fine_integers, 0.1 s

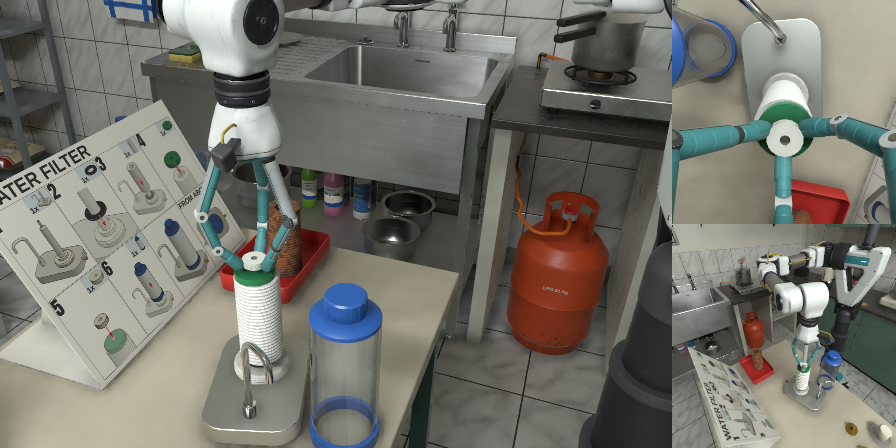R 510 93 202, 0 0 -100, 93 -37 0, 23, tips 0 -18 199, 17 10 199, -13 7 199. Camera 229 685 618, 25 -83 -49, -96 -29 0
51039,9338,20151,-25939,-17688,65,2276,0,-1834,19870,1720,986,19901,-1341,710,19929

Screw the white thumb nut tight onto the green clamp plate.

51092,9481,20159,-29131,-11865,105,787,0,-385,19415,-467,-114,19007,866,-285,19029
